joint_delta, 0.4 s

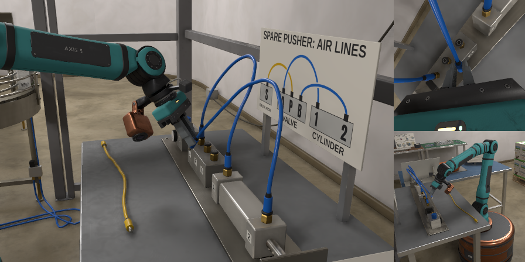R joints -36 -19 121 -27 56 -107, 500 217 118, 53 -8 -84, -40 -90 -17, 15. Camera 467 -728 452, 4 95 -31, 100 -5 1

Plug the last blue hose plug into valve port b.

R507464559164359560485
